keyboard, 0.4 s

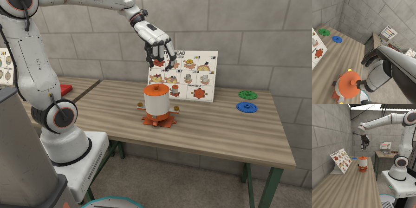R -6 312 856, 0 100 0, 85 0 -53, 68, tips 21 22 177, 34 111 178, 9 112 178, -14 57 94, -30 55 85. Base. Camera 627, -4 52 86, 100 7 0

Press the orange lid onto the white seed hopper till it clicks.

> d2 r4 z51 thumb 0 -23 0 index 0 22 0 middle 0 22 0
